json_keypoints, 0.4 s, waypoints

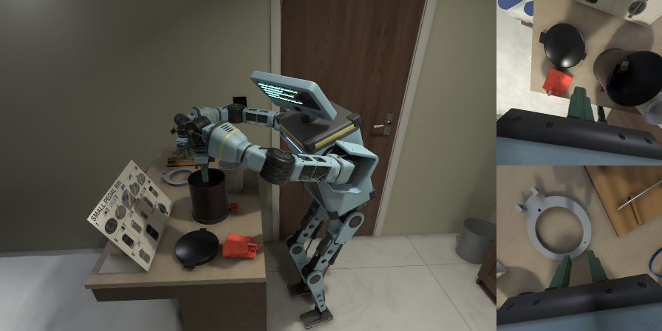R 610 -422 1018, 0 1 -100, -58 -82 0, 31. L 572 124 1182, 1 0 -100, -23 -97 0, 0. Base. Camera 646 1088 1773, -22 -84 -50, -96 27 -5
{"right": {"points": [610.4, -423.0, 1137.8, 624.9, -401.2, 1017.9, 595.2, -442.9, 1017.7]}, "left": {"points": [570.8, 123.3, 1302.3, 569.3, 113.9, 1182.3, 574.0, 133.4, 1182.4]}, "base": [0.0, 0.0, 0.000]}

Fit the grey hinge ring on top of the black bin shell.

{"right": {"points": [617.7, -459.2, 1057.9, 633.8, -439.2, 937.9, 601.0, -478.5, 937.9]}, "left": {"points": [571.0, 123.2, 1302.1, 569.4, 113.5, 1182.0, 574.2, 133.7, 1182.1]}, "base": [0.1, 0.0, 0.000]}
